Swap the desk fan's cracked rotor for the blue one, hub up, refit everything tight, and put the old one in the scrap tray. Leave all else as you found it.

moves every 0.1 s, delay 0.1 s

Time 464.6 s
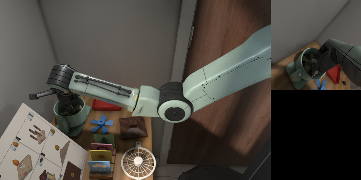C541 R429647393499600499469500595008t519536648i521574650m508553578r487551569e526605356

R500500500500482500500
R500500500500481500500
R500500500500480500500
R500500501500479500500
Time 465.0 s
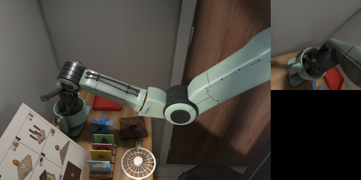C541 R429647393500600500444500583008t519537648i521574650m508553578r487551569e532609357

R500500500500478500500
R500500500499477500500
R500500500499476500500
R501500500500475500500
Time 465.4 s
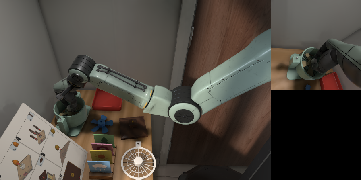C541 R429647393501600499419501559007t519537648i521574650m508553578r487551569e536613361

R501500500500475500500
R500500500500475500500
R500500500500475500500
R501500500500475500500
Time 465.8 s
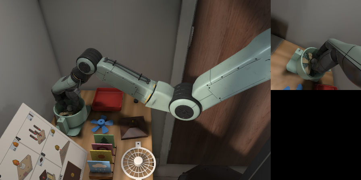C541 R430647394501600501403501523007t519537648i521574650m508553578r487551569e538613365

R501500500500475500500
R500500500499476499500
R500500500499477499500t502504499
R501500500500477500500
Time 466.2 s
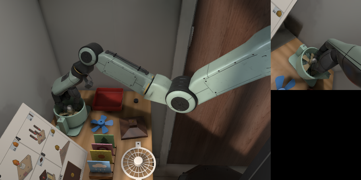C541 R430647394501600501401501486007t519537648i521574650m508553578r487551569e536610371

R501500500500477500500
R501500500500479500500
R501500500500480500500
R501500500500481499500
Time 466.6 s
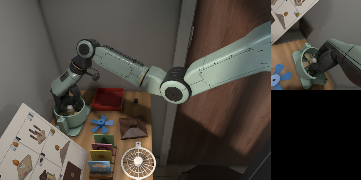C541 R430647394500600502411501454007t521537648i521575650m508553578r487551569e532605376

R500500500500483499500
R501500500500485499500
R501500500500486500500t499505499
R500500500500488500500
